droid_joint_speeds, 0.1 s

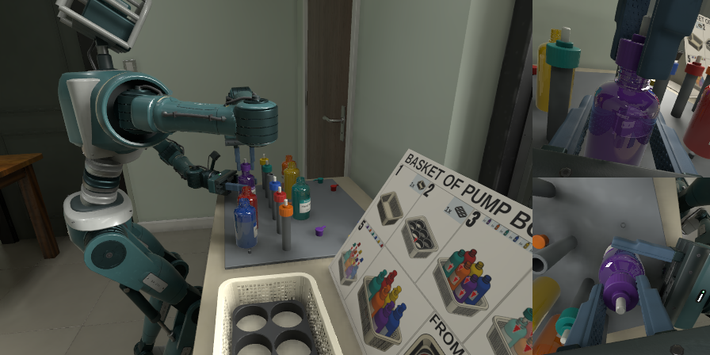R joints 83 62 -81 132 -90 94 -169, 336 -220 956, 0 0 -100, -86 52 0, 31. L joints 40 8 -95 100 -53 -36 -88, 339 -227 895, 51 -86 0, -86 -51 0, 53. Torso joints 382. Base. Camera -114 -1010 1241, 52 78 -34, 82 -57 -4

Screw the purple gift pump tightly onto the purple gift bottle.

[-0.03, 0.00, -0.02, 0.00, -0.04, -0.02, 0.00, 0.77, 0.00, 0.00, 0.00, 0.00, 0.00, 0.00, 0.00, 0.61, 0.000, 0.000, 0.000, 0.00]
